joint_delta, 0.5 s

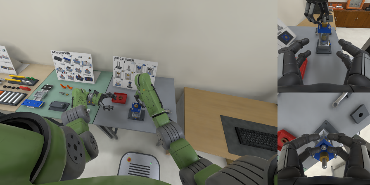R joints -30 4 55 47 129 135 -65, 495 44 151, 0 -1 -100, -71 -70 1, 15, tips 18 -16 131, 18 15 131, -18 16 131, -18 -16 131. L joints 39 16 46 8 134 -165 41, 461 259 160, 0 -97 -26, -100 0 0, 72, tips 18 44 147, 18 -44 147, -18 -43 147, -18 44 146. Torso joints 809. Base. Camera 106 13 826, 58 8 -81, 14 -99 0

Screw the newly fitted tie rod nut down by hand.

R494508526448525463230501t500501500i500500500m500500500r500500500 L500499501500500500500499t500500500i500500500m500500500r500500501 B500500500
